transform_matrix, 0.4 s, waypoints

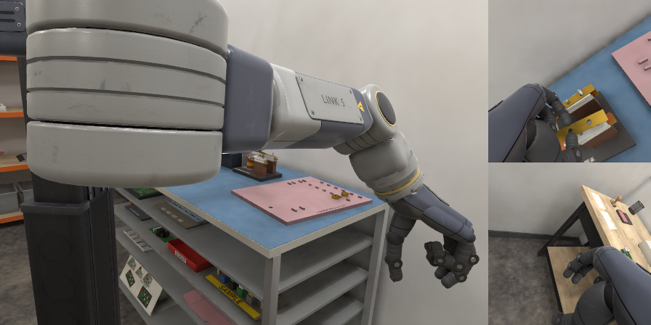R 492 -240 175, 1 0 -100, 100 0 1, 49, tips 15 14 125, 24 79 126, 6 78 125, -10 40 66, -21 40 60. L 283 752 114, 2 -7 -100, -75 -66 3, 4, tips 18 -33 107, 19 -58 108, 6 -45 63, -10 -43 56, -22 -42 51. Base. Camera 251 -658 428, -2 97 -25, 100 3 4
right matrix: 0.000 1.000 0.005 0.492 1.000 0.000 -0.004 -0.240 -0.004 0.005 -1.000 0.175; gripper: 0.049; thumb: 0.015 0.014 0.125; index: 0.024 0.079 0.126; middle: 0.006 0.078 0.125; ring: -0.010 0.040 0.066; little: -0.021 0.040 0.060
left matrix: 0.663 -0.748 0.022 0.283 -0.745 -0.663 -0.068 0.752 0.065 0.029 -0.997 0.114; gripper: 0.004; thumb: 0.018 -0.033 0.107; index: 0.019 -0.058 0.108; middle: 0.006 -0.045 0.063; ring: -0.010 -0.043 0.056; little: -0.022 -0.042 0.051
base: 0.000 0.000 0.000

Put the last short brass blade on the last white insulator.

right matrix: 0.010 1.000 0.002 0.492 1.000 -0.010 -0.008 -0.240 -0.008 0.002 -1.000 0.175; thumb: 0.015 0.014 0.124; little: -0.022 0.040 0.059
left matrix: 0.711 -0.698 -0.083 0.284 -0.701 -0.694 -0.165 0.750 0.057 0.176 -0.983 0.114; gripper: 0.000; thumb: 0.019 -0.044 0.101; index: 0.020 -0.050 0.104; little: -0.021 -0.041 0.052
